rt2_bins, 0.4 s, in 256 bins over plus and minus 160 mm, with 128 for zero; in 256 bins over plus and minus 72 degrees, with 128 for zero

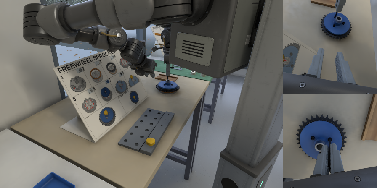R 434 -153 973, -2 0 -100, 65 -76 -1, 5. L 374 38 1030, 24 -66 -71, -94 -34 0, 24. Base. Camera -264 600 1358, 70 -56 -45, -63 -78 0

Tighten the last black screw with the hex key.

0 128 128 128 128 128 132 254 129 124 131 128 128 128 198 128 128 128
